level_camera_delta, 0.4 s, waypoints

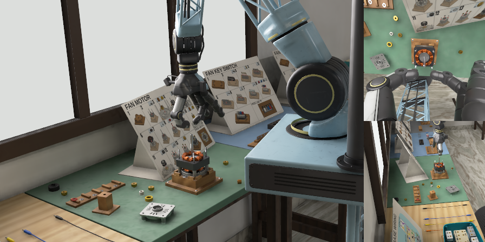R 2 516 1683, 0 100 0, 66 0 75, 25, tips 0 -25 158, 30 120 161, 0 23 160, -30 124 157. Base. Camera 1524, -2 29 96, 100 6 0

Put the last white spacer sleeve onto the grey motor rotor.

R489499495500508500501t500500499i500505495m500500500r500500500 B500500500
